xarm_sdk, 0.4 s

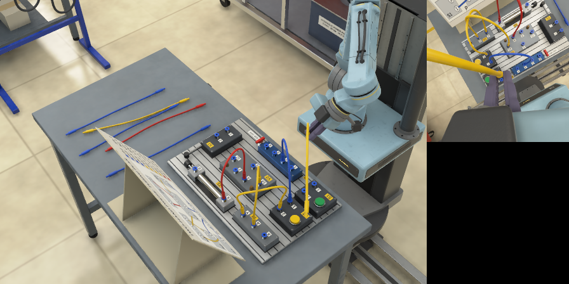R 426 188 288, 55 -27 -79, -33 -94 9, 9. Base. Camera 1202 881 1398, -37 -56 -74, -80 60 -5
arm.set_servo_cartesian([425.5, 188.0, 287.9, 173.6, -37.4, -15.7])
arm.set_gripper_position(103)
base.move(0.0, 0.0, 0.0)

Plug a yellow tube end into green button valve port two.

arm.set_servo_cartesian([425.5, 202.3, 213.7, 176.3, -38.5, -17.4])
arm.set_gripper_position(0)
base.move(0.0, -0.1, 0.0)
